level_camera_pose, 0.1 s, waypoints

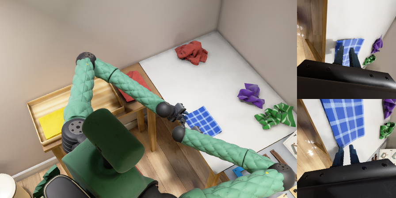R 234 1571 835, 59 74 31, 66 -67 35, 18. L 156 1571 986, 59 74 31, 66 -67 35, 18. Base. Camera 1620, -3 82 57, 100 4 0
R559893459559574531566433535018 L539893496559574531566433535018 B500500500

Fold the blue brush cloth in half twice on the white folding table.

R557891458559575531566434535018 L538890496559574531566433535018 B500500501
